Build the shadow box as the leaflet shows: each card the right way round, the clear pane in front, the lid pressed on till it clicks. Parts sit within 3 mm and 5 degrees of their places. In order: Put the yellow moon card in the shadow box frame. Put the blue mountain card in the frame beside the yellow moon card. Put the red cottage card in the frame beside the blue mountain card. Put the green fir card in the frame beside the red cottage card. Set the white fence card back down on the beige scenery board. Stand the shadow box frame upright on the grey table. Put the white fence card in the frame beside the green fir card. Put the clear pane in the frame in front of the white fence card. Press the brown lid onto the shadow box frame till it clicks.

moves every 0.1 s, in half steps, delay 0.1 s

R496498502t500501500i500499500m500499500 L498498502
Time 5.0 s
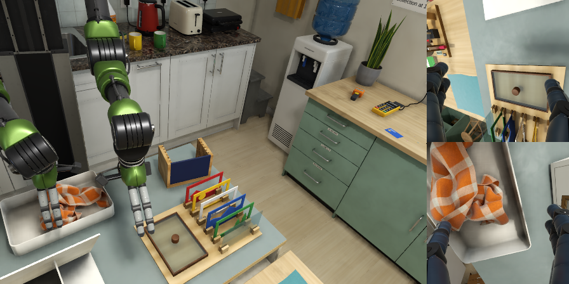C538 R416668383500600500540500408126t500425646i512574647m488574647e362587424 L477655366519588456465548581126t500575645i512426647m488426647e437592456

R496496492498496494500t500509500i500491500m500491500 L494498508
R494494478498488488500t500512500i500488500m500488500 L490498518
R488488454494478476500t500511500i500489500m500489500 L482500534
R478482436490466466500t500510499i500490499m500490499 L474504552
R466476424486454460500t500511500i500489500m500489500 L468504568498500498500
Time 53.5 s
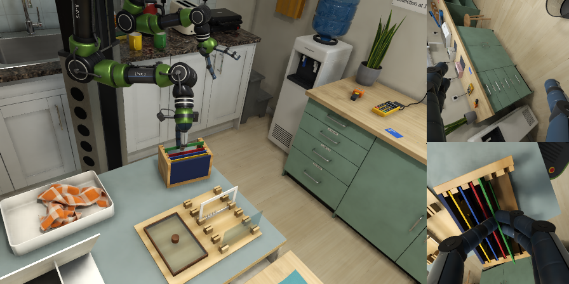C538 R497663450500600501482499598000t500492645i512505644m488511647e410616488 L533636562575561473443579521126t500575645i512426647m488426647e423610602

R500488498t500499500i500501500m500501500
R506476492t500498499i500503499m500503500
R524472474t500497500i500504500m500504500
R542478450498498498500t500493500i500507501m500506500
R562484422t500493500i500509501m500505499
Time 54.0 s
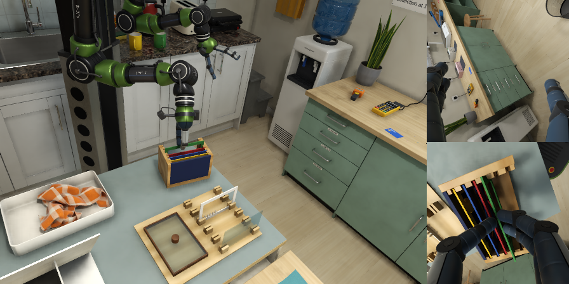C538 R498660449500600501482499598005t500489645i512509644m488515647e412616488 L533636563575561473443579521126t500575645i512426647m488426647e423610602

R574488402498496500500t500495500i500510502
R580486390498494500500i500508502
R576486384500492500500i500502501m500499499
R572490382502484502500i500499500m500498499
R568498380504478502500t500499501m500497500
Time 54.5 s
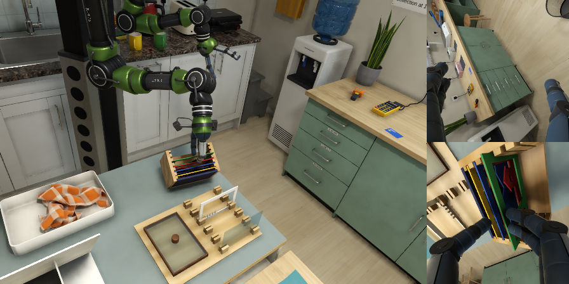C538 R513657430500600500478500598020t500483645i512520647m488521646e431617481 L533636562575561473442579521126t500575645i512426647m488426647e423610602

R560512382502474502500i500498500
R552526390498476498500
R538534414496484498500
R524536440494490496500m500499500
R510526470
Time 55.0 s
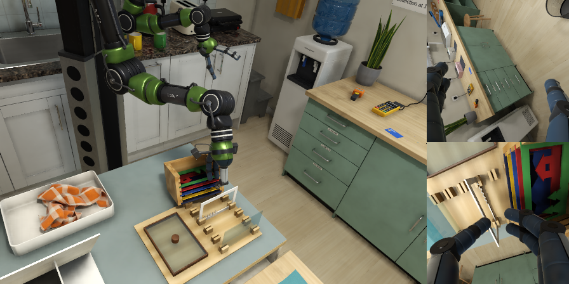C538 R526660406499600502464498593018t500482646i512517647m488518646e448612469 L533636562575561473442579521126t500575645i512426647m488426647e423610602

R502514488
hold
hold
hold
hold
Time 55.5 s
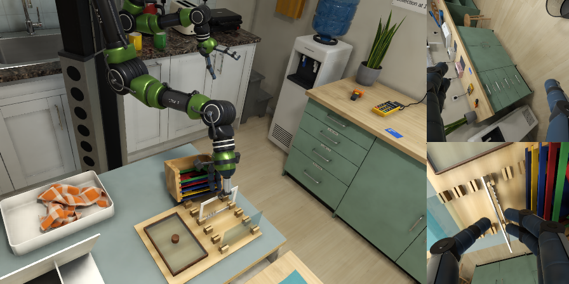C538 R527664402500600500462500592018t500482646i512517647m488517646e449611467 L533636562575561473443579521126t500575645i512426647m488426647e423610602

hold
R498510500
R498522500
R498530498
R500530498500500502500
R500520498
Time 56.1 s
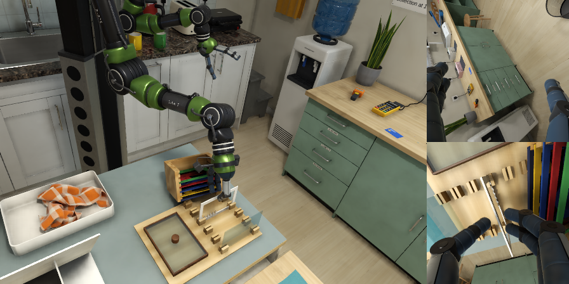C538 R527667402500600500462500592018t500482646i512517647m488517646e449611467 L533636562575561473443579521126t500575645i512426647m488426647e423610602

hold
hold
hold
hold
hold
R498498502t500511499i500491500m500494500
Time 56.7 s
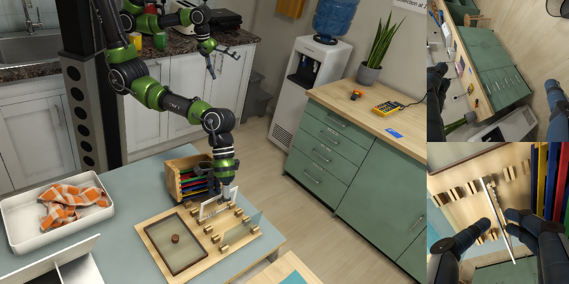C538 R528670402499600500462500592018t500482646i512517647m488517646e450611467 L533636562575561473443579521126t500575645i512426647m488426647e423610602

Ri500487498
hold
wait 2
Rt500503499i500496498m500498500
Rt500504499i500495497m500497500
Rt500505498i500493496m500496500
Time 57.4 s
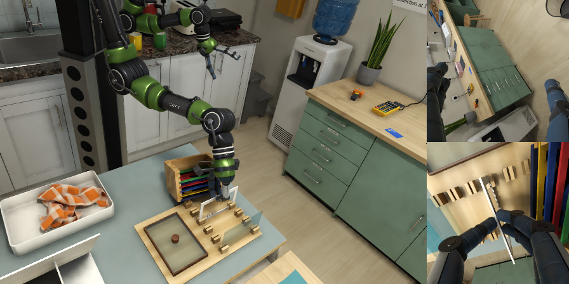C538 R528669402499600500462500592000t500491645i512506645m488512647e450611467 L533636562575561473443579521126t500575645i512426647m488426647e423610602

Ri500492495
Rt500506497i500492495m500496499
hold
hold
R498480500
R498460500
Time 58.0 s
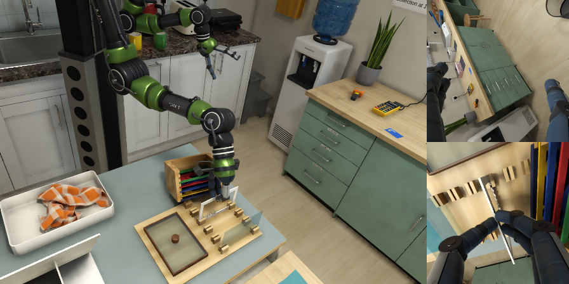C538 R528669402499600500462500592000t500492645i512505644m488511647e450611467 L533636562575561473443579521126t500575645i512426647m488426647e423610602

R498446504
R494446512
R484444534502502498500
R472440554
R462432576502506500500
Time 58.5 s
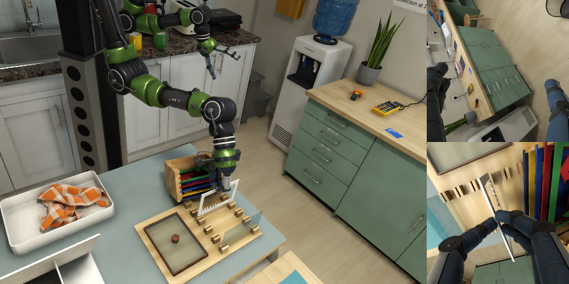C538 R527662403499600500462500592000t500492645i512504643m488511647e449612468 L533636562575561473443579521126t500575645i512426647m488426647e423610602

R452428588502508500500
R444428598502510498500
R436430604500512498500
R432436608498516496500
R432444612496518494500
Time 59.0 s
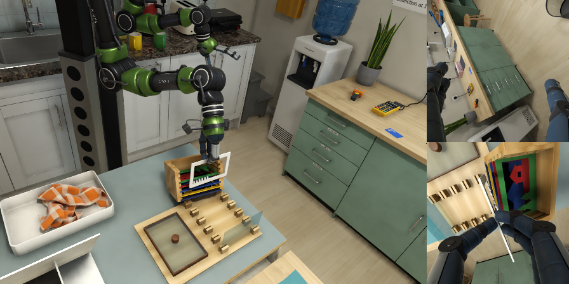C538 R518648419501600501466500594000t500492645i512505643m488511647e438615477 L533636562575561473443579521126t500575645i512426647m488426647e423610602

R430456616500518494500t500501500i500498501m500501499
R430466618504516494500i500496501m500502498
R428478608506514496500i500493500m500503498
R430488594508510496500t500503500i500492498m500502498
R442504568508508498500t500504499i500492496m500500499
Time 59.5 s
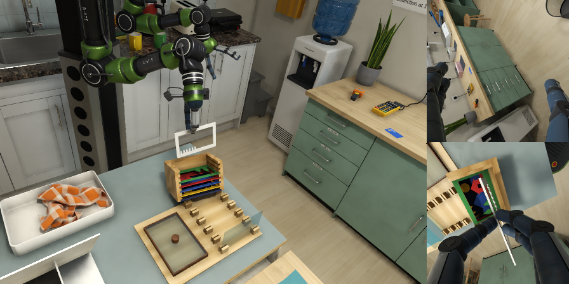C538 R503637444506600499479502598001t500491645i512505646m488513646e421617486 L533636562575561473443579521126t500575645i512426647m488426647e424610602

R458516544t500505499i500493495m500498501
R476516522
hold
hold
hold
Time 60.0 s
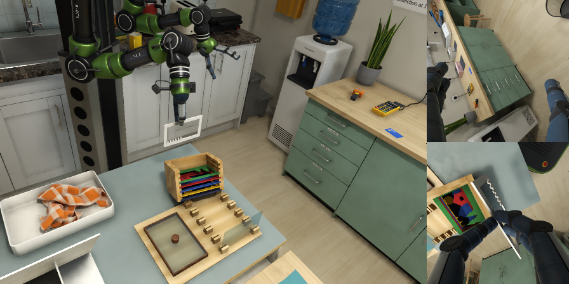C538 R494639453507600502482499598000t500491646i512503645m488514647e410616488 L533636562575561473443579521126t500575645i512426647m488426647e423610602

hold
hold
R498498498500504498500
R498498496498508494500
R500498492496512492500
R500498490494516490500
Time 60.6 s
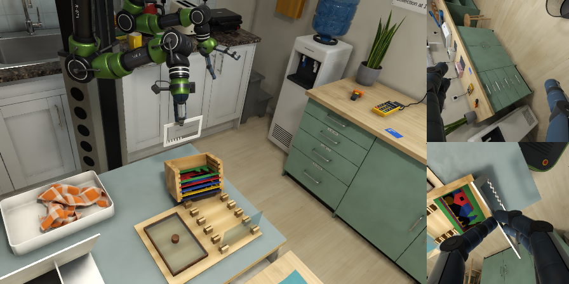C538 R494639453508600502485499599000t500491646i512503644m488514647e410616488 L533636562575561473443579521126t500575645i512426647m488426647e423610602

R500498490494514490500
R498500490494512492500
R498500494496508494500
hold
hold
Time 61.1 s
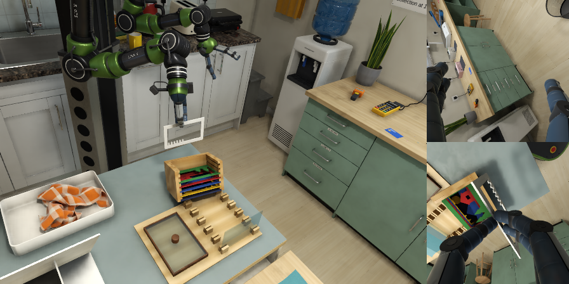C538 R495639451514599498493503600000t500491646i512503644m488514647e408616489 L533636562575561473443579521126t500575645i512426647m488426647e423610602

hold
R502504500498502500500
R502508498498504500500
R502512498
R500514498
R496514500
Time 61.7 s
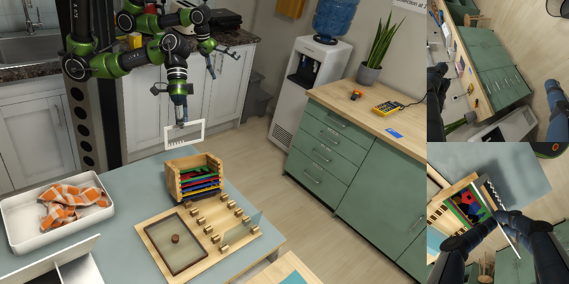C538 R495640450514599496495504600000t500491646i512503644m488514647e408616489 L533636562575561473443579521126t500575645i512426647m488426647e423610602

R492512498
R492510500
R496510500500500502500
R500512502
R502512502498500504500
